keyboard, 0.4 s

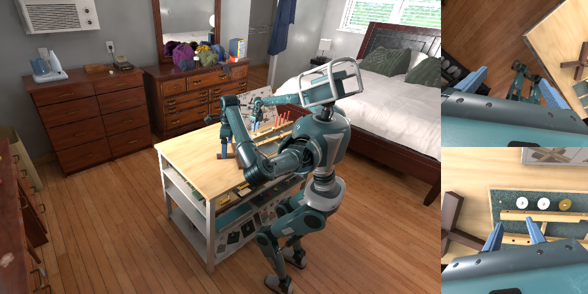R 275 875 1573, 0 100 0, 60 0 80, 48. L 45 591 890, 0 100 0, 23 0 97, 110. Base. Camera 978, 1 55 83, 100 -3 0

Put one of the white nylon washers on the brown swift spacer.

R> d40 f25 w58
